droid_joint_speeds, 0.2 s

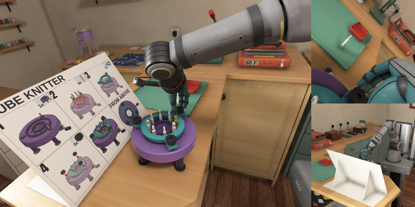R joints 14 28 9 80 -40 84 113, 493 -159 121, 0 0 -100, -32 -95 0, 37, tips 13 15 104, 17 64 105, 4 64 106. Torso joints 539. Base. Camera 439 299 425, 23 -82 -52, -97 -20 -11

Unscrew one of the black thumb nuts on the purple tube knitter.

[-0.01, -0.01, 0.00, 0.02, -0.01, -0.01, 0.02, 0.56, 0.000, 0.005, 0.000, -0.001, -0.005, 0.000, -0.001, -0.007, -0.003, 0.000, 0.000, 0.000, 0.00]
